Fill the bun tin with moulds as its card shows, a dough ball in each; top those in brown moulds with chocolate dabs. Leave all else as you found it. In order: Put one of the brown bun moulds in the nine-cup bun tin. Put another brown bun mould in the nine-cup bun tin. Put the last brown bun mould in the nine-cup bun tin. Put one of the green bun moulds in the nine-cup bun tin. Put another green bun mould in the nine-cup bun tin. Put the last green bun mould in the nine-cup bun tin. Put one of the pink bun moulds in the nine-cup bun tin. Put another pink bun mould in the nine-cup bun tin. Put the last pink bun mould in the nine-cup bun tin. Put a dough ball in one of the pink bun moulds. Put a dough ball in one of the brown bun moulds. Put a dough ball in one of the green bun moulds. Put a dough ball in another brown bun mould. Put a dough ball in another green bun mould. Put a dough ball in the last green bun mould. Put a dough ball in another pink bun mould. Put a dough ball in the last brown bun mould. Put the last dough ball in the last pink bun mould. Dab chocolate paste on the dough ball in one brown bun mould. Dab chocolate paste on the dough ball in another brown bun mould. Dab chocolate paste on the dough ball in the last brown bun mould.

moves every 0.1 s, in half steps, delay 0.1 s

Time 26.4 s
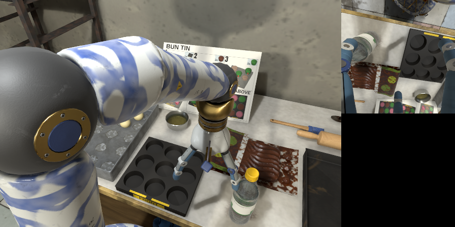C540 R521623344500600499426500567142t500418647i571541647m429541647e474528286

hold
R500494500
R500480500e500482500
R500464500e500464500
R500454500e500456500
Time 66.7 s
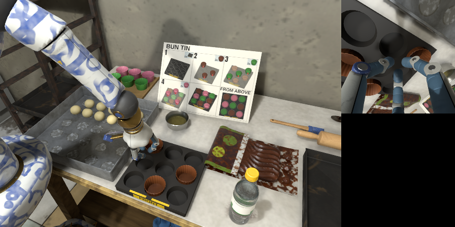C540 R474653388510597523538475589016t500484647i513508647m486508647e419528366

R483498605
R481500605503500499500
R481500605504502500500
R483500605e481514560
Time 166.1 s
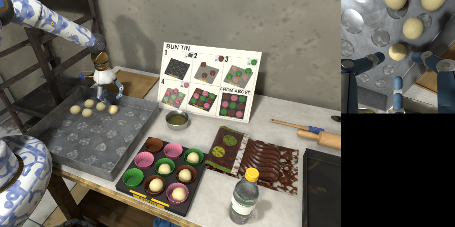C540 R429653463500600500536500593054t500465646i530518646m470517646e381544417

R500504500
R501524498
R503546499
R502556501
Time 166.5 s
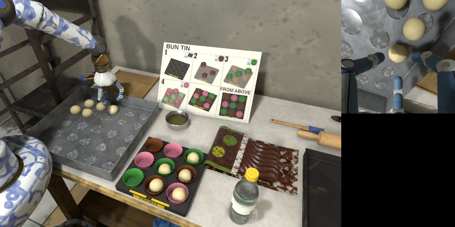C540 R429657463500600500536500593054t500465646i530518646m470517646e382545418

R500556500
R500542500
R501526498
hold
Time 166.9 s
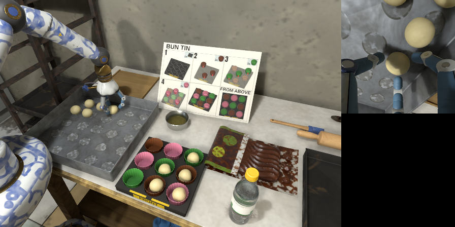C540 R429668463500600500536500593054t500465646i530518646m470517646e384551422

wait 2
R500500500
Rt500502500i498499500m502499500
Rt500507500i493496500m507496500
R500502500t500501500i499499500m501499500
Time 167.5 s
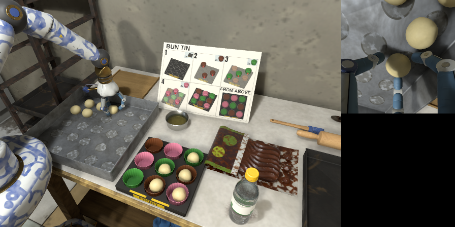C540 R429668463500600500536500593053t500465646i530518646m470517646e385551422

Rt500501500i498499500m502499500
Rt500503500i497498500m503499500
Rm504498500
R500498500t500504500i496498500m504498500
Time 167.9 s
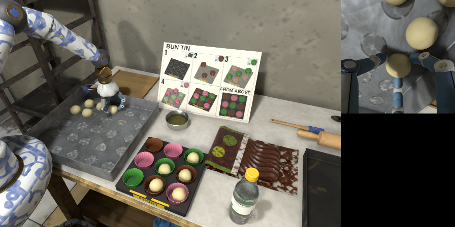C540 R429669463500600500536500593045t500469646i526515646m474515646e385552422

R500488500t500504500i496498500m504498500
R500474500t500501500i498499499m502499499
R501452498t500501500i498498499m502498499e486478488
R502436492t500501500i497498499m503498499
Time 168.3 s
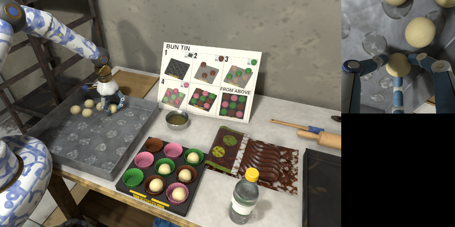C540 R429666463500600500536500593039t500473646i524514647m476514647e384550421

R511430470
R522436444
R529462421
R535486408
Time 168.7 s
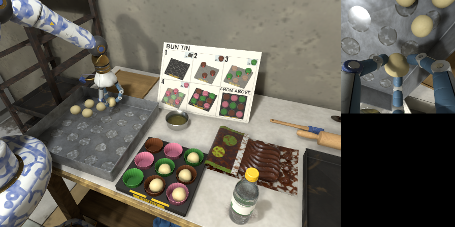C540 R432652457500600501536499593037t500472647i523513646m477513646e382540414

R538498403t500502499
R537500400
R536498402
R536498402497502501500
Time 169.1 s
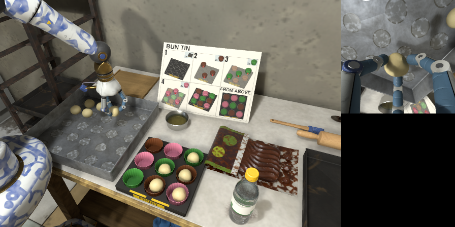C540 R439650436500600501536499593037t500473646i523513646m477513646e388533405

R536500402e526486471
R535500404e526488471
R538500403e531488466
R538500403e531490464
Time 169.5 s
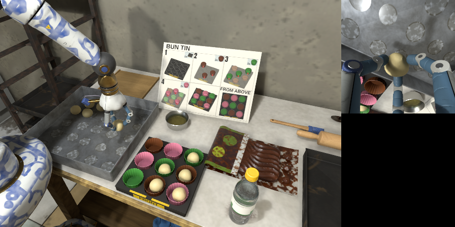C540 R447650415500600500537500593036t500473646i522513646m478513646e394529397

R536500402e531492466
R536498402
R536498402
R536502402
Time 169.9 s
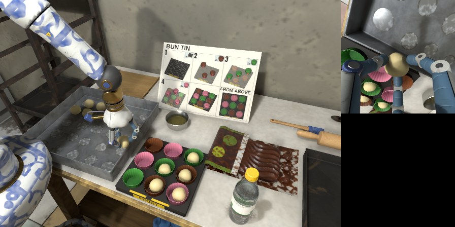C540 R455650393500600501537500593036t500473646i522513646m478513646e402527389

R535508404
R533516413
R524530436
R514542462
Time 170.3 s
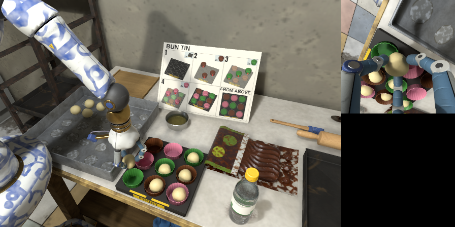C540 R463652373499600501537500593036t500473646i522513646m478513646e411528381

R506542483
R503534495
R501518498
R500506500
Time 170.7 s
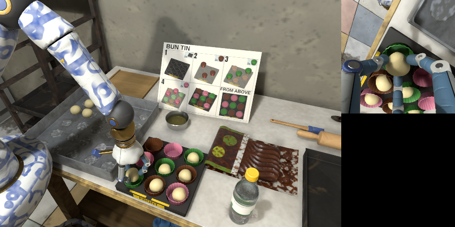C540 R465661367499600500537500593036t500473646i522512646m478513646e419533380

hold
hold
R500498500t500501500
R499492502t500499500i501501500m499501500
R495474509t500495500i505503500m495503500
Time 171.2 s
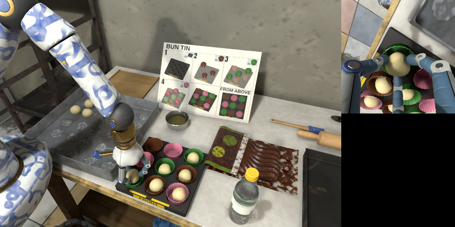C540 R465662367500600500537500593036t500473646i522512646m478512646e419533380

R489460521t500492500i508505500m492505500
R475462550
R460474579e444482535
R453488593e447490543
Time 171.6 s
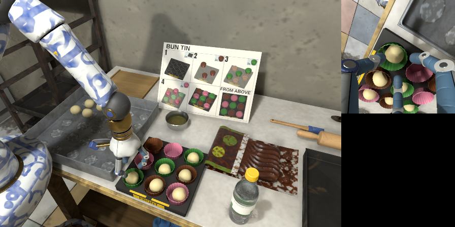C540 R462655373500600500537500593050t500466646i529516646m471516646e412529381

R451496596
R453500597
R452500599
R450500598
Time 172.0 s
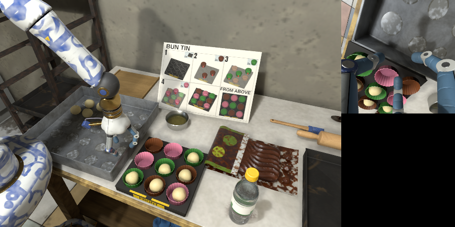C540 R452653394500600500537500593054t500465646i530517646m470517646e401527390

R450500598
R450500598
R451500596
R451500596e457514536
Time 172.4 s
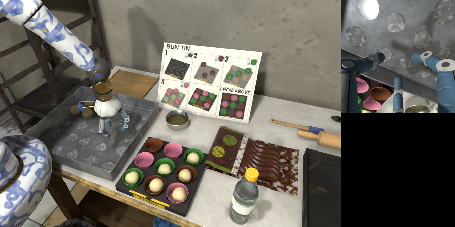C540 R441653415500600499537501593054t500465646i530517646m470517646e391529398

R450498598
R451500596
R451500596
R450500598
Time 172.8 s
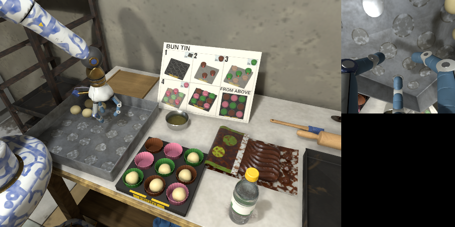C540 R430653437500600499537501593054t500465646i530517646m470517646e382532406

R450500598
R453500593
R455500589e470532532
R464500571e476528526
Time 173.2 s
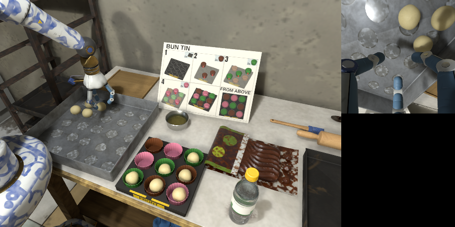C540 R420653458500600499537501593054t500465646i530517646m470517646e376539414

R475500550e485520517
R487498525
hold
hold
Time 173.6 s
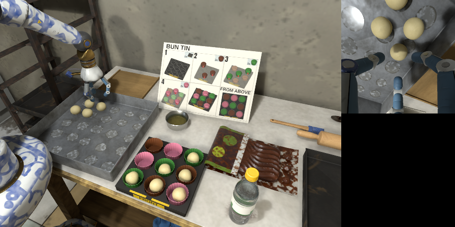C540 R414653469500600499537501593054t500465646i530517646m470517646e372544418

hold
hold
hold
R502524501
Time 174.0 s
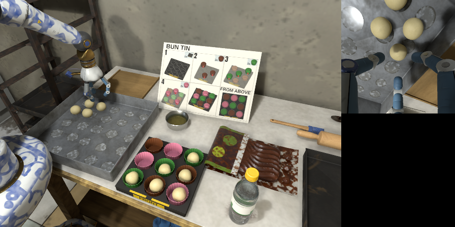C540 R414653469500600500537500593054t500465646i530517646m470517646e372544418

R502550501
R501560503
R502556501
R503540499503498499500
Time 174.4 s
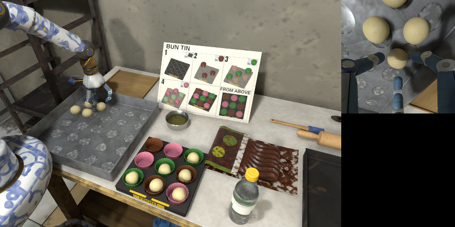C540 R414664470500600499537501593054t500465646i530517646m470517646e373548421

R500524500
R498512499500500500500
hold
hold
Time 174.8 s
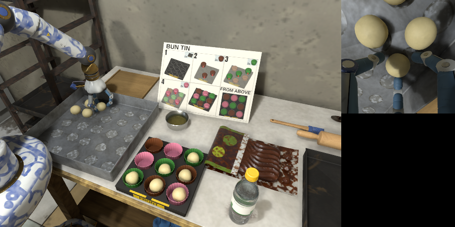C540 R414669470500600500536500593054t500465646i530517646m470517646e375552423

hold
Rt500505500i495497500m505497500
R500502500t500510500i491495500m509495500
Rt500501500i498499500m502499500
Rt500501500i499500500m501499500
Rt500504500i497498500m504498500
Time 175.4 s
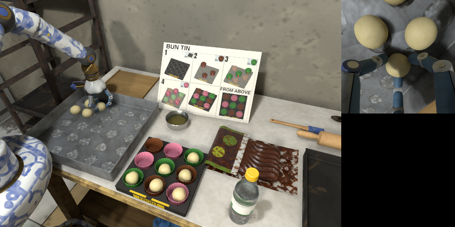C540 R414669470500600500536500593041t500472646i525514647m475515647e375552423

R500496500t500503500i497498500m503498500
R500486500m502499499
R501472498m501499500
R504448497t500502499i498499499m503498499
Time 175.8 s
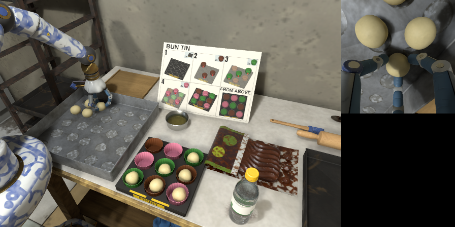C540 R414668470500600500536500593039t500472647i524514647m476514647e374551423

R508430493
R529428474e500460469
R556440452t500502500
R575468437
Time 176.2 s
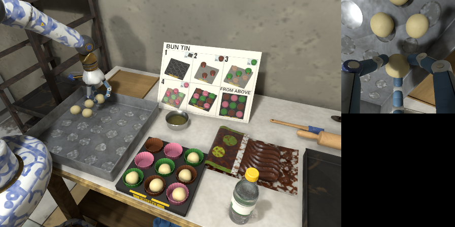C540 R417654467500600500536500593038t500473646i523513646m477513647e374543417

R583488430
R583498430
R584500428
R584500428e546496485
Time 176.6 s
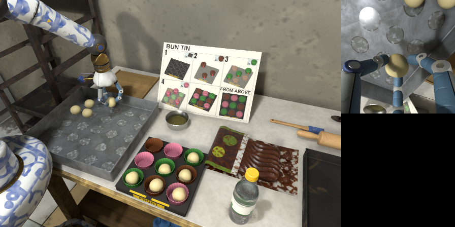C540 R434650452500600500536500593037t500474647i523513646m477513646e383538412

R583500425
R582500427
R584498428
R584500428
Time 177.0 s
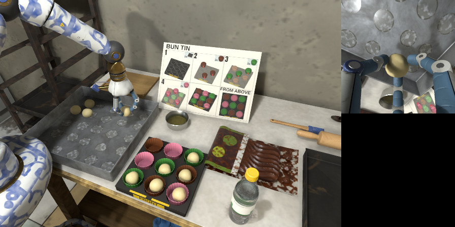C540 R452650436499600500536500593037t500474647i523513646m477513646e395538408

R584500428
R584498426e552514481
R584498426i498499500
R583500430
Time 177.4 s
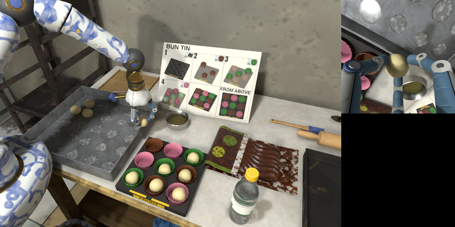C540 R471650420499600500536500593037t500474647i523513646m477513646e407540403

R584502428
R582504427
R576512433
R559530449
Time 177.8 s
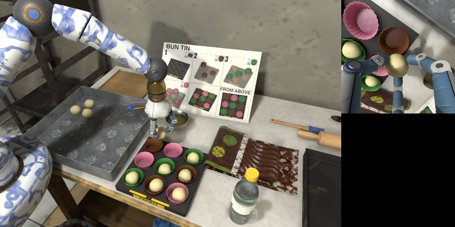C540 R489651405499600500536500593036t500474647i523513647m477513646e421545397

R537544467
R516544486
R505536494
R501522498
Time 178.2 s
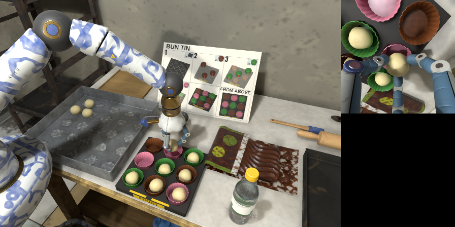C540 R498659397499600500536500593036t500474647i522513647m477513646e430553394

hold
hold
R500498500501500498500
Re496502507
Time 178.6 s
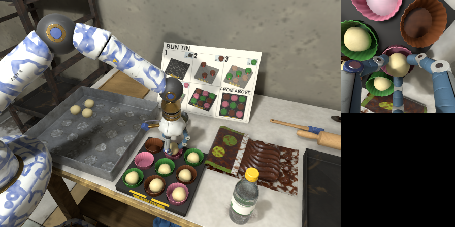C540 R498662397500600500536500593036t500474647i522513647m477513646e431554394

hold
hold
R500498500
R499494502t500499500i501500500m499500500
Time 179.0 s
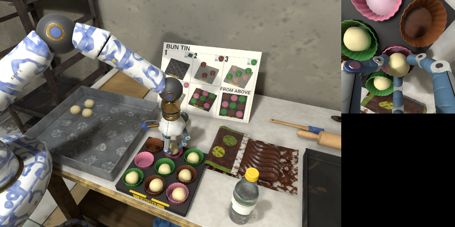C540 R498662397500600501536499593036t500474647i522513647m477513646e430554395

R491476504t500495500i505503500m495503500
R478458512t500492500i507504500m493504500
R452460529t500493500i507504500m494504500
R426474548
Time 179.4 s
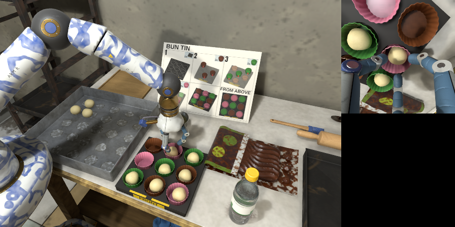C540 R496657398500600501536499593045t500469647i526515647m474515646e427550395

R413488557
R408496559
R406498558
R406500558e435476526
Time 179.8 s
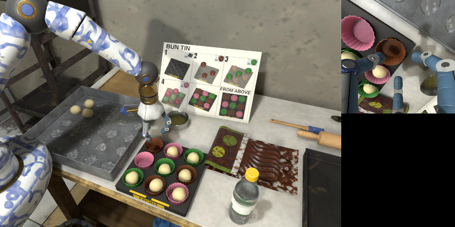C540 R478653409501600501536499593053t500465647i530517647m470517646e414541399

R406500558
R407500560499500502500
R408500559
R408500559
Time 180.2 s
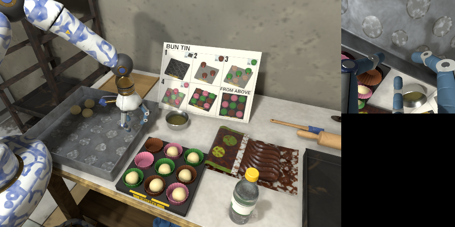C540 R457653422501600500537499593054t500465647i531517647m470517646e399536403

R406500558
R405498560
R406500558e439498514
R407500560
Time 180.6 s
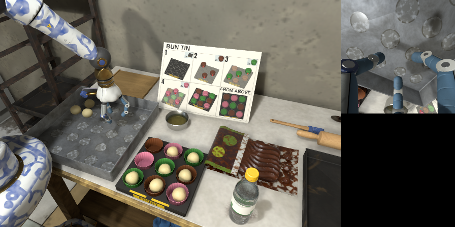C540 R437653435501600500537500593054t500465647i531517647m470517646e387533406

R408500559
R409500557
R409500557
R415500553
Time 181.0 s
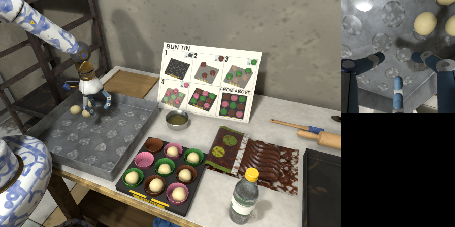C540 R417653448501600500537500593054t500465647i531517647m470517646e374533408

R432500542
R453498530e470508505
R474498516e482506504
hold
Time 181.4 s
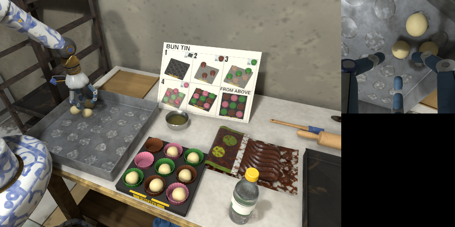C540 R402653457501600500537500593054t500465647i531517647m470517646e365535410

hold
hold
R502524501
R504550502
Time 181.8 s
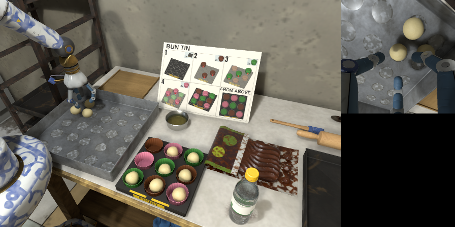C540 R400653458500600500537500593054t500465647i531517647m470517646e364535410

R504560502
R502556501
R501542498
R500524500502500501500
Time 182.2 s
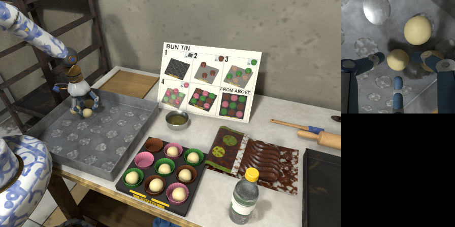C540 R401665458500600500537500593054t500465647i531517647m470517646e366542416

R500510500
hold
hold
hold
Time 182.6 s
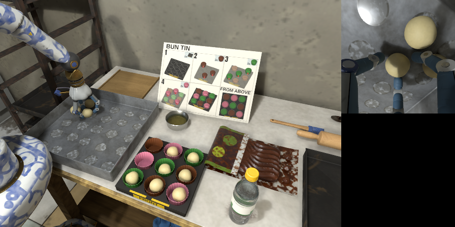C540 R401669458500600500537500593054t500465647i531517647m470517646e368543418

R501502498t500505500i495497500m505497500
Ri491495500m508495500
Rt500505500i495497500m504498500
Rt500505500i495497500m504498500
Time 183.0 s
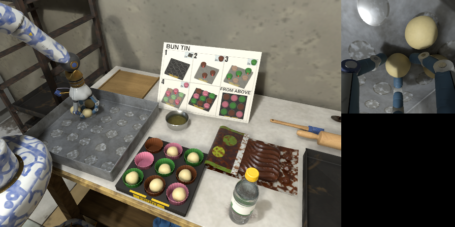C540 R401669458500600500537500593043t500470647i525515647m475514647e368543418

Rt500505500m503498500
R500498500t500501499i497498499m503498499
R500488500t500501499i496498499m504498499
R500472500t500501499
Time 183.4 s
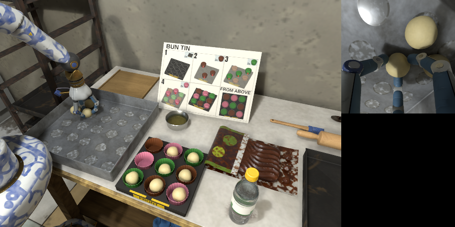C540 R401668458500600500537500593039t500472646i524513647m476514647e368543418

R501450498t500502500
R507432495
R531430480e500464464
R556440461
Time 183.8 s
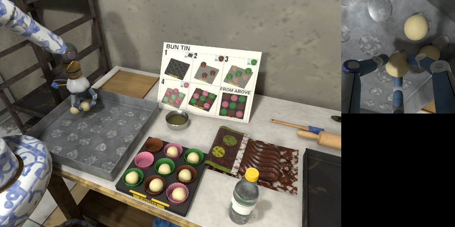C540 R402657457500600501536499593037t500473647i522513647m477513647e367537412

R575464448
R587488443
R589498440
R590500438
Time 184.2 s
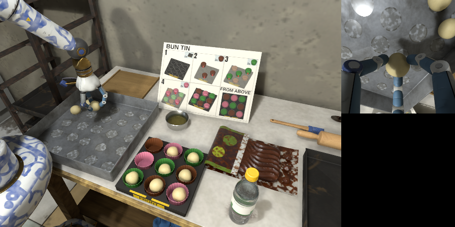C540 R419650446500600501536499593037t500473647i522513647m478513646e374532406

R590500438
R590500438e547504495
R590498438498500499500
R589498440
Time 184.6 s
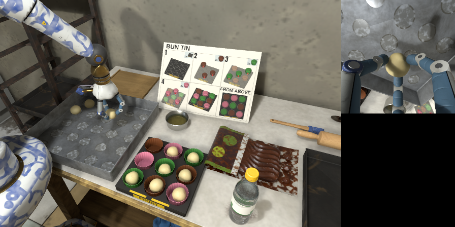C540 R439650432499600501537500593036t500473647i522513647m478513646e385531404

R590500438
R590500438
R587500439
R587500439
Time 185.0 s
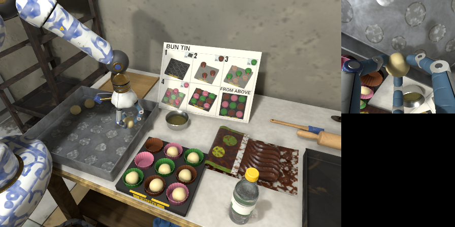C540 R458650419499600500536500593036t500473647i522512647m478513646e398534401

R587506439
R581514442e558530491
R562530457
R538544474
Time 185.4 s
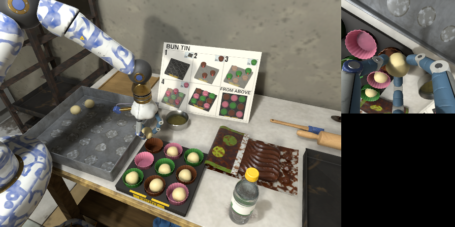C540 R476653406499600500537500593036t500473647i522512647m478513646e412539398

R517544488
R506534496
R500518500
hold
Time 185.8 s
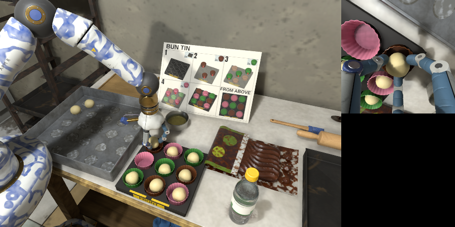C540 R480661404499600500536500593036t500473647i522512647m478513646e419545399

hold
R500500500
hold
R500498500t500499500i501500500m499500500
R499494502t500495500i505503500m495503500
